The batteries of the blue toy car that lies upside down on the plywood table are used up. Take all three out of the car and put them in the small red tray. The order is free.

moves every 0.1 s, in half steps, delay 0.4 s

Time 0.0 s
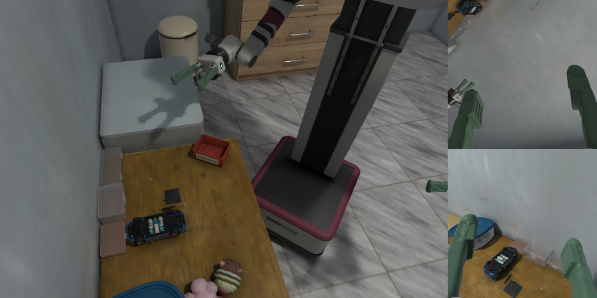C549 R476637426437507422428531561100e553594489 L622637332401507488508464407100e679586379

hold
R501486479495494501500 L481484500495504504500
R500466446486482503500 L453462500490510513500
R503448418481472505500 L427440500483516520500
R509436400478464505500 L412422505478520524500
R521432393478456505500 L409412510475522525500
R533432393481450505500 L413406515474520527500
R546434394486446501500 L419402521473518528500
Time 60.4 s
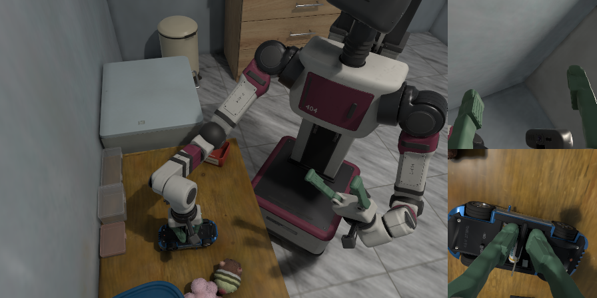C549 R480715345502600493401501486012e496670406 L560629342435427520552438442100e642695365

hold
R500500500500500500503
R500500500500500500503
R500500500500500500503
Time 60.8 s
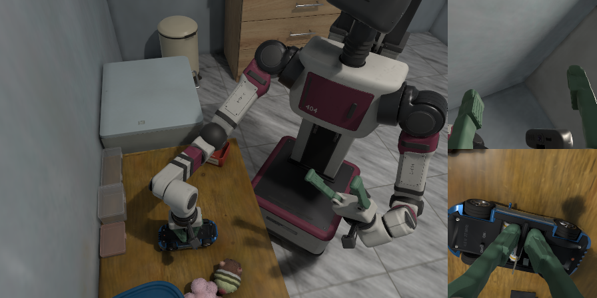C549 R480716345500600496401500486008e497669405 L560629342435427520552438442100e642695365

R500500500500500500503
R500500500500500500496
hold
hold
hold
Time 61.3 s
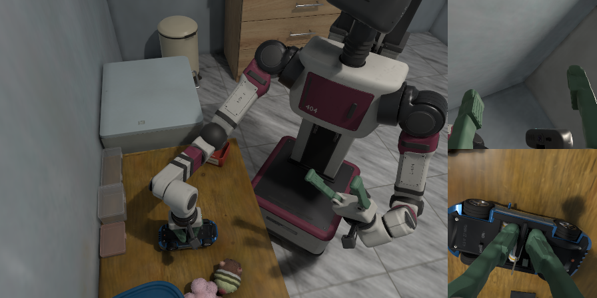C549 R480716345500600496401500486011e497669405 L560629342435427520552438442100e642695365

hold
R504484500498492492500
R512468500493482481500
R516460500484472469500
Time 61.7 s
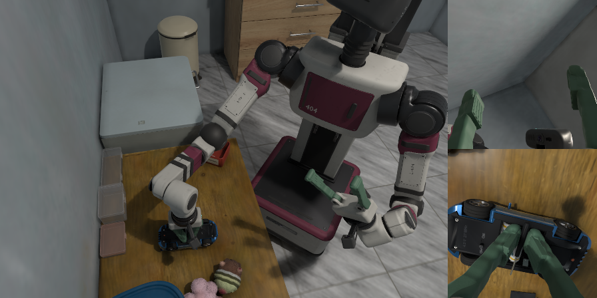C549 R480716345500600496401500486007e497669405 L560629342435427520552438442100e642695365

R521460501477464460500
R518462502471462456500
R514462504462464455500
R510462506456470457500
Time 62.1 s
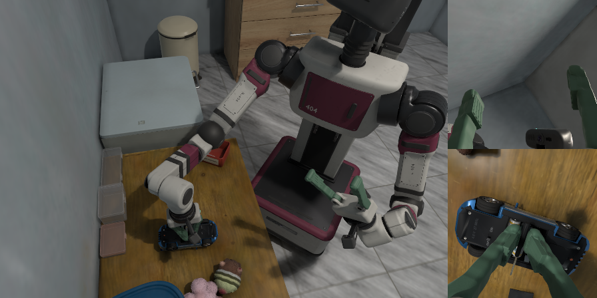C549 R482712345511599493403509477006e495668405 L560629342435427520552438442100e642695365

R506466509451476458500
R503470511446482462500
R499474513441490466500
R498482515439498470500
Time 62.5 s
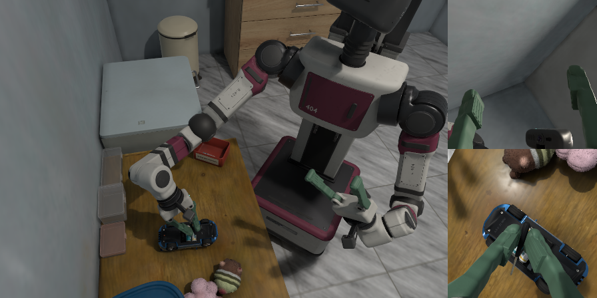C549 R486703346545586477420527447006e489665410 L560629342435427520552438442100e642695365

R495488516438506474500
R495496516442512481500
R498504515448516485500
R501516510461516490500
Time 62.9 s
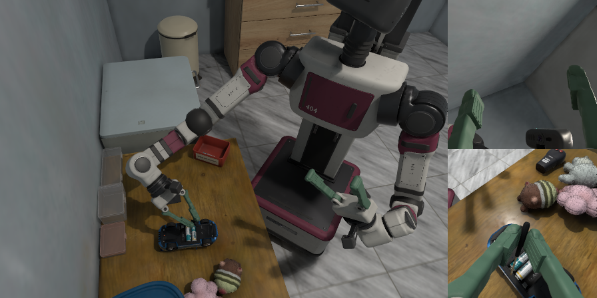C549 R486697348568556453434519428006e486668419 L560629342435427520552438442100e642695365

R501522505477512495500
R502516504489506498500
hold
hold
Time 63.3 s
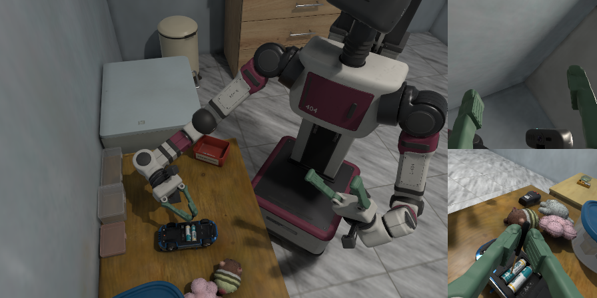C549 R485696352568523430428499430006e490677430 L560629342435427520552438442100e642694365

hold
R502494492517492503500
R504490486534484506500
R503494483549482511500
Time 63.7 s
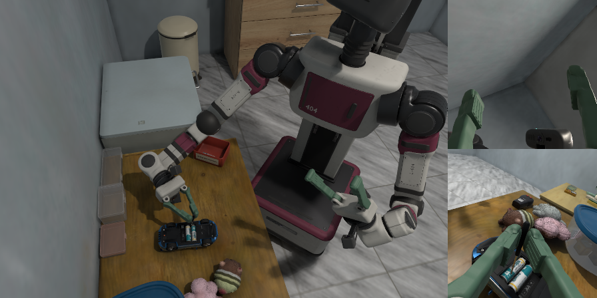C549 R485699352565517426426494433006e493681432 L560629342435427520552438442100e642694365

R506500483560484518500
R506506483563490524500
R502512485562498529500
R500518488560508532500
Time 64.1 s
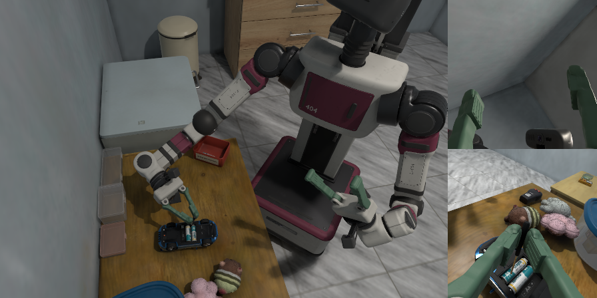C549 R486698350570531435431504428006e490677429 L560629342435427520552438442100e642695365

R497524489557516537500
R492528490550522540500
R488528493545528542500
R483528497539534543500
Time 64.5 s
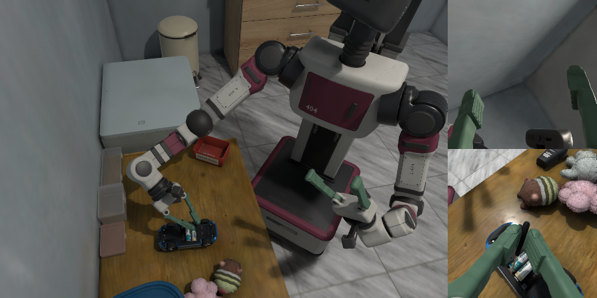C549 R486700346563567462432525432005e486667417 L560629342435427520552438442100e642695365

R479526499534536544500
R480524502524534541500
R481522500517530534500
R485524502511522523500
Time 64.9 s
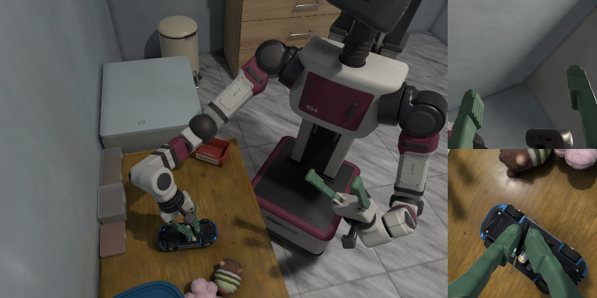C549 R485706345534592483413524456005e489664409 L560629342435427520552438442100e642695365

R491524504505512515500
R496520502501506505500
R499514502
R500508500
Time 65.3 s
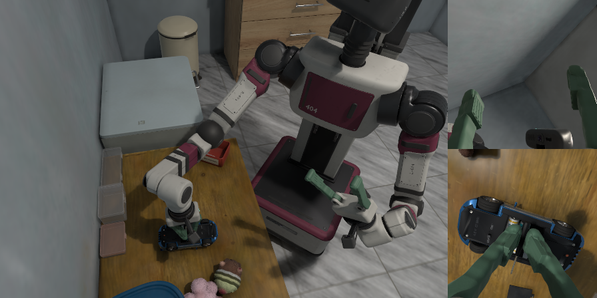C549 R480711345505600495402504482005e495666405 L560629342435427520552438442100e642695365

R500506500500498500507
hold
hold
hold
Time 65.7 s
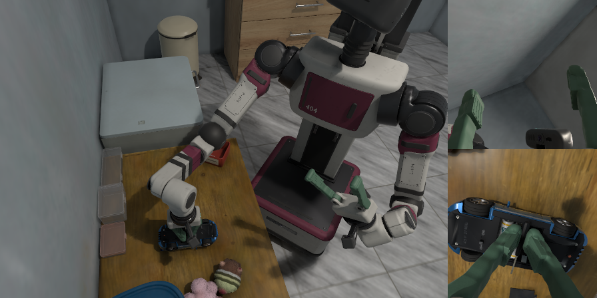C549 R480715345501600496401500486005e496668405 L560629342435427520552438442100e642695365

hold
hold
hold
R497502501
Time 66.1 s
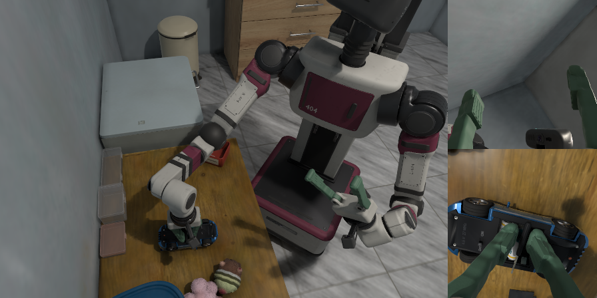C549 R480716345501600496401500485013e497668405 L560629342435427520552438442100e642695365

R497504501
R498504499
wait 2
R500500500500500500494
hold
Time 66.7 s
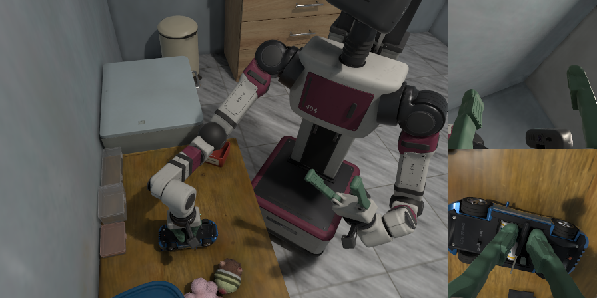C549 R479716345501600496401500485013e496668405 L560629342435427520552438442100e642695365

hold
hold
hold
hold
hold
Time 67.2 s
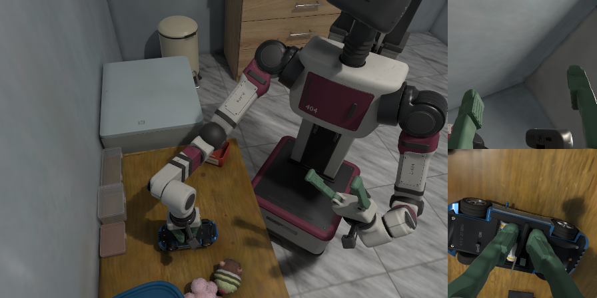C549 R479716345501600496401500485010e496668404 L560629342435427520552438442100e642695365

hold
R504484500497492493500
R510468499492484483500
R517460499484474469500
R523460500477464460500
R520460503469462455500
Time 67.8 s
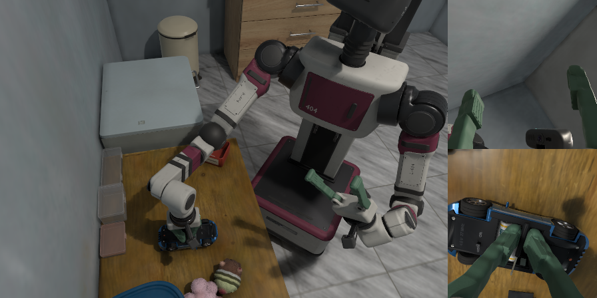C549 R479716345501600496401500485006e496668404 L560629342435427520552438442100e642695365

R517462503463464454500
R512464507456470457500
R509466508450476460500
R504470512446482462500
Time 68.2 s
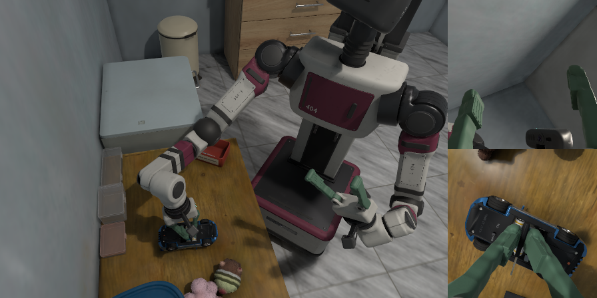C549 R483709345522597487408517466006e492665407 L560629342435427520552438442100e642695365

R501474514442490464500
R498482515439498470500
R497488517437506476500
R502504497519500507500
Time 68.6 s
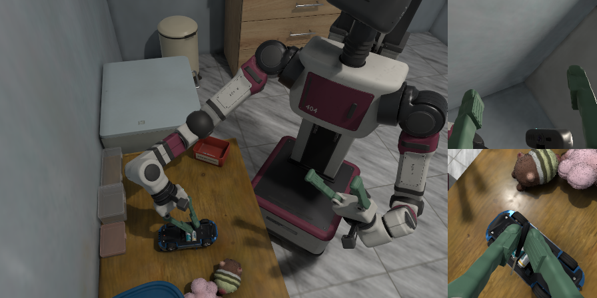C549 R486700346556577468427527438006e487665414 L560629342435427520552438442100e642695365

R505510489546496517500
hold
R499502502 L500500500
hold
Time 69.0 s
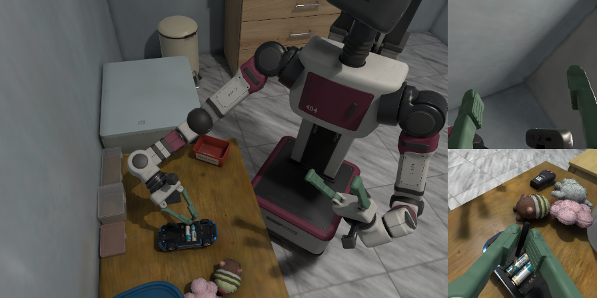C549 R485696350570542442433511427006e487672425 L560629342435427520552438442100e642694365

R502498501496500500500
R500496504484500495500
R498496508473500490500 L499500502
R498496511470502488500
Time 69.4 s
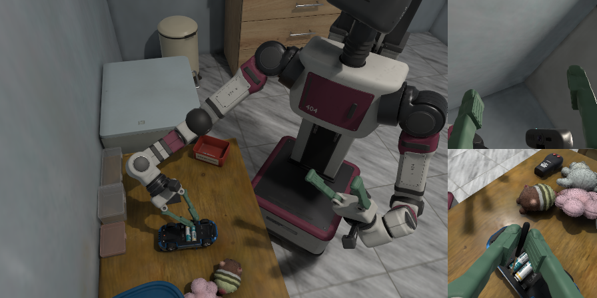C549 R485697348568557454433521429006e486668419 L560629342435427520552438442100e642694365

R498496511470504488500
R499498509469506490500
R499502509469510490500
R499506509470512491500
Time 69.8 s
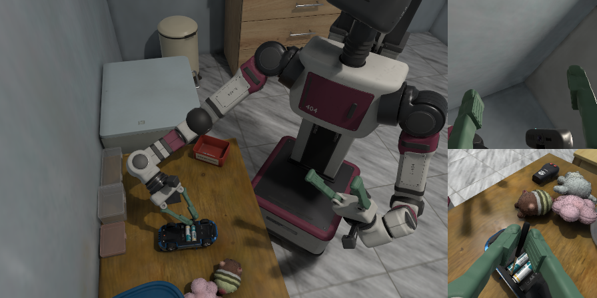C549 R485696349569550448434515427006e486670422 L560629342435427520552438442100e642694365

R499510506474512493500
R500514504480510495500
R501516503488508497500
R502510501494504499500
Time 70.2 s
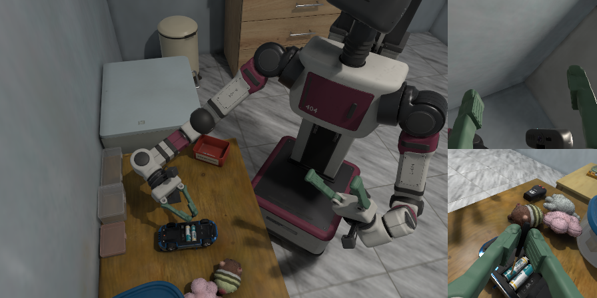C549 R485696351569530435431503428006e489676429 L560629342435427520552438442100e642695365

hold
hold
R497508501
R496518500
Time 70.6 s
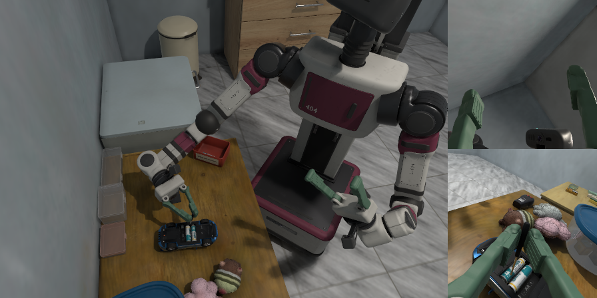C549 R485698352565517426426495433006e493681433 L560629342435427520552438442100e642695365

R496518500
R497516501
R499514502
R500512500
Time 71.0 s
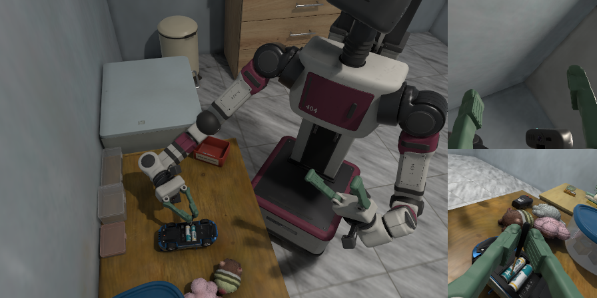C549 R485699352565516426425494434006e493681432 L560629342435427520552438442100e642695365

R500508500
R497506501
hold
R500502500
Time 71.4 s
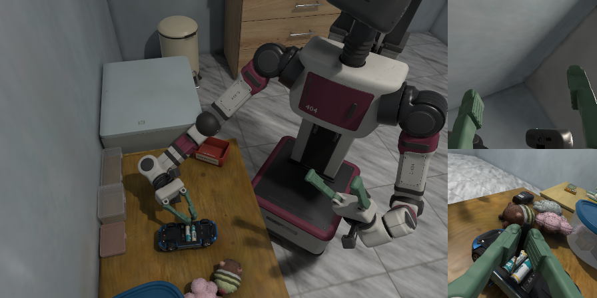C549 R484703353565516426425494434006e493680430 L560629342435427520552438442100e642695365

hold
hold
R506502501500486516500
R512504503500472531500
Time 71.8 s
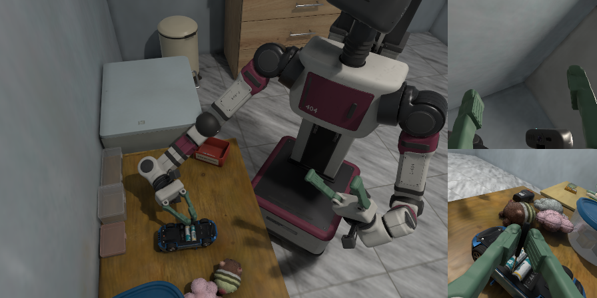C549 R484705353565516426425494434006e493680429 L560629342435427520552438442100e642695365

R514504504500470535500
R516506505501474536500
R514508504502476534500
R513508506501478533500
R515510507500484535500
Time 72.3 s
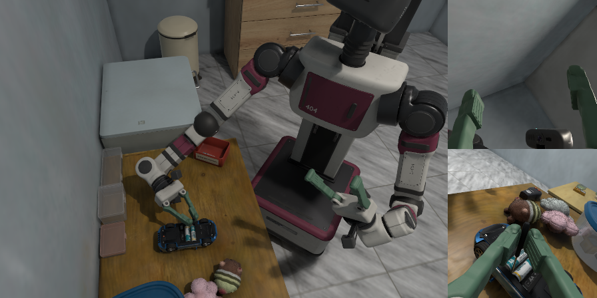C549 R485705353570524433434486426006e491677427 L560629342435427520552438442100e642695365

R517510506499488537500
R520512505497492536500
R521512504495496535500
R517512503497494536500
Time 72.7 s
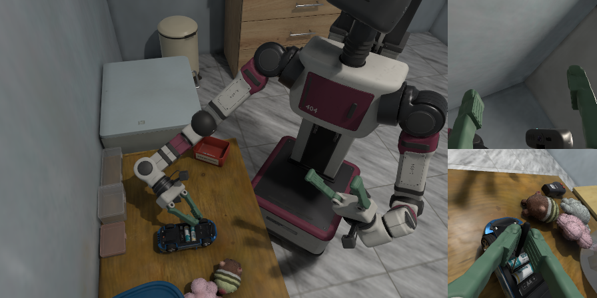C549 R488707354572544446454472416006e489675426 L560629342435427520552438442100e642695365

R511512505500490535500
R507514504505486534500
R504514505508486533500
R501508503505492522500
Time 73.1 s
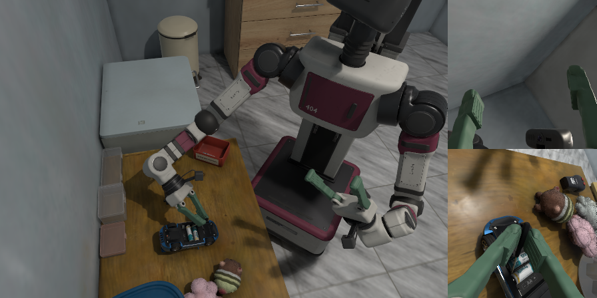C549 R492710355560562449469460414006e492680432 L560629342435427520552438442100e642695365

hold
hold
R497496498504498490500
R493492496506498483500
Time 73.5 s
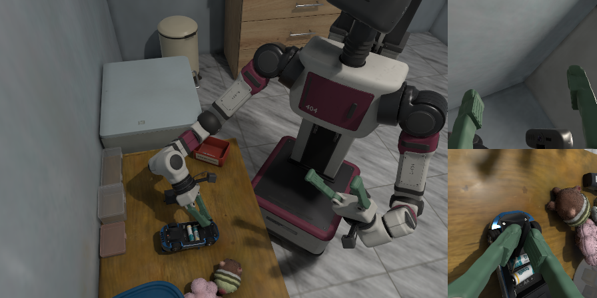C549 R494713356546577456488457411006e494682433 L560629342435427520552438442100e642695365

R490490496506500478500
R488488497508500475500
R486488496510500473500
R486488496508502472500
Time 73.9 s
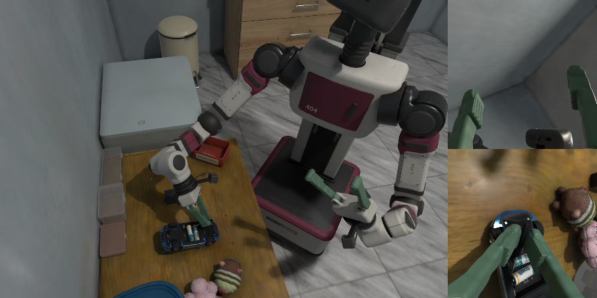C549 R494713356546578458490458410006e493681431 L560629342435427520552438442100e642695365

R488490497507502474500
R492492498506500478500
hold
R500500500501500498500
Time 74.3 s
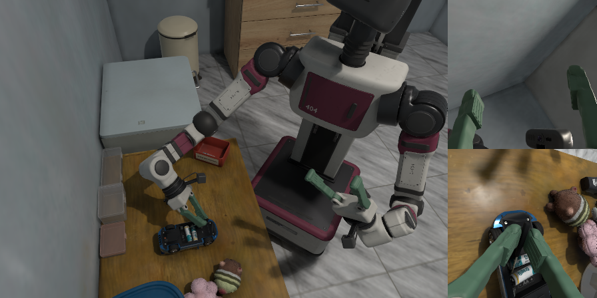C549 R491710355560571463483466407006e490676425 L560629342435427520552438442100e642695365

R500500500
hold
hold
R499500502491496499500
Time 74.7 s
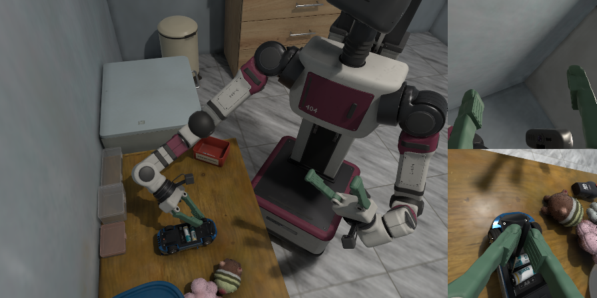C549 R490709354571562465478473406006e488670419 L560629342435427520552438442100e642695365

R500500504484492500500
R498502503488496500500
R496502500497500498500
R498502499499500497500
R500502500499498502500
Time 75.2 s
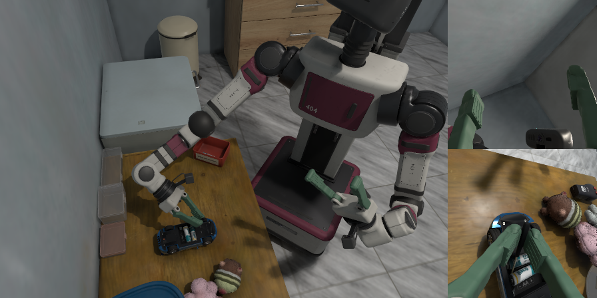C549 R489709355571560464480469407006e488670419 L560629342435427520552438442100e642695365

R503504502500494512500
R507506504500490523500
R510508504498492527500
R511510505495496527500
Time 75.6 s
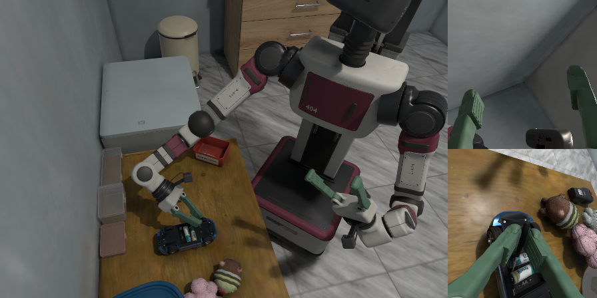C549 R489709355573558463480466408006e488670419 L560629342435427520552438442100e642695365

R515512507494498529500
R517514506494498534500
R514514504496494533500
R510514504499492532500
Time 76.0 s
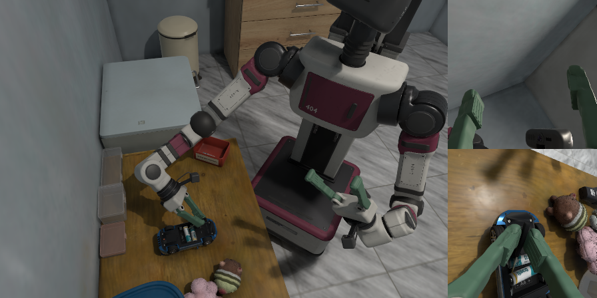C549 R491711355564569466492463408006e489673422 L560629342435427520552438442100e642695365

R507512504503492533500
R502512504505492534500
R502510501508494533500
R502510501509494531500
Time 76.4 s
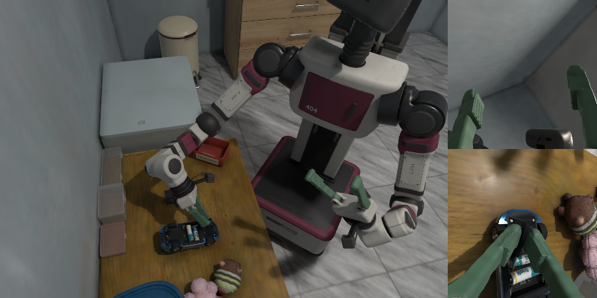C549 R494714356545582465504459409006e492679428 L560629342435427520552438442100e642695365

R500508500508496526500
R497508501508498517500
R496502500509498501500
R491494499509500482500
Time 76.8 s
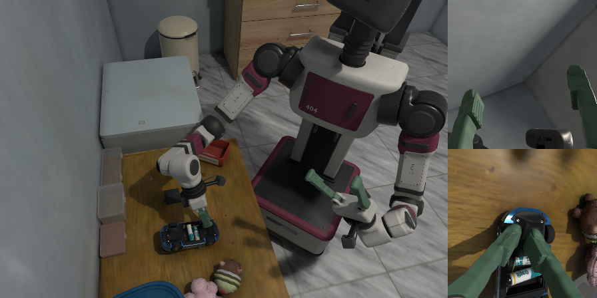C549 R494716357524593471519466408006e496683428 L560629342435427520552438442100e642695365

R488488497508500472500
R489484495506500471500
R494488499504500482500
hold
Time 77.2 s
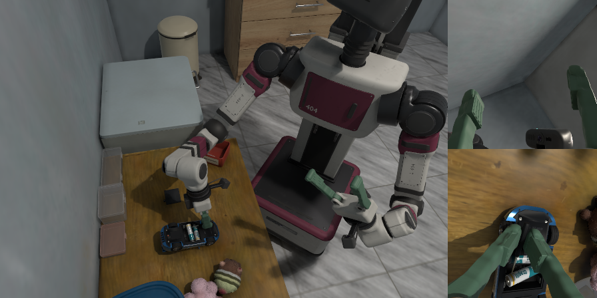C549 R494716357518596477523474406006e499683425 L560629342435427520552438442100e642695365

R500500500
hold
hold
hold
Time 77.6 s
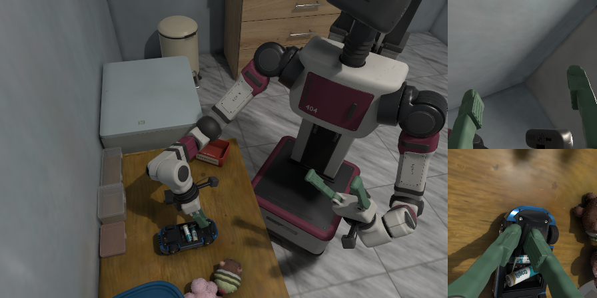C549 R492714356534592481518474405006e493677421 L560629342435427520552438442100e642695365

R504494500498502492500
R509488501497504482500
R512484503497504482500
R516482505496504484500
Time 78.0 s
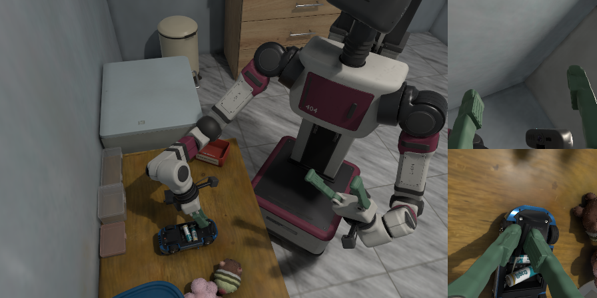C549 R492714356534592481518474405006e493677421 L560629342435427520552438442100e642695365

R516476505494504482500
R511472502495506481500
R504470493495516474500
R499470483492526467500
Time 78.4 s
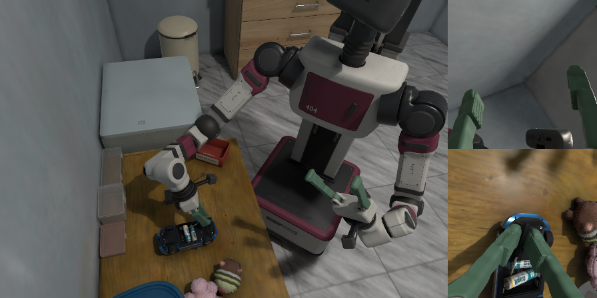C549 R494711357543588478513470405006e492676422 L560629342435427520552438442100e642695365

R492472474491536462500
R488474469492542455500
R485476467494544452500
R482480468495546450500
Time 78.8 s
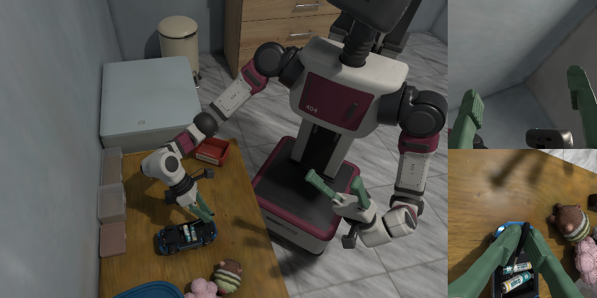C549 R496705356555578470498465406006e491676424 L560629342435427520552438442100e642695365

R478486468497546451500
R478490468499544452500
R477492469501544452500
R475496473501544452500
